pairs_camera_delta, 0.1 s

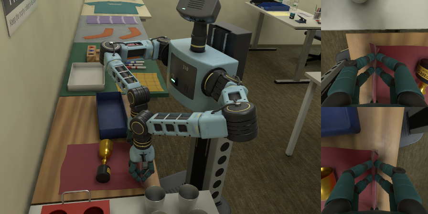R -94 149 1206, -6 86 50, 99 -2 15, 0, tips 18 -9 131, 19 5 131, -19 6 131, -19 -9 131. L -68 241 1050, -6 86 50, -99 3 -15, 0, tips 19 10 132, 19 -5 132, -19 -7 132, -19 9 132. Base. Camera 767, 6 -86 -50

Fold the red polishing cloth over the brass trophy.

R: position x=-25 y=-26 z=-18 rotation rx=+0.0 ry=+0.2 rz=+0.0 thumb thumb_x=+0 thumb_y=+21 thumb_z=-12 index index_x=+0 index_y=-30 index_z=-21 middle middle_x=+0 middle_y=-31 middle_z=-22 ring ring_x=+0 ring_y=+32 ring_z=-21 | L: position x=-25 y=-27 z=-19 rotation rx=-0.1 ry=+0.0 rz=+0.0 thumb thumb_x=+0 thumb_y=-13 thumb_z=-6 index index_x=+0 index_y=+18 index_z=-10 middle middle_x=+0 middle_y=+19 middle_z=-10 ring ring_x=+0 ring_y=-20 ring_z=-10 | base forward=+0 left=+0 turn_left=+0.0
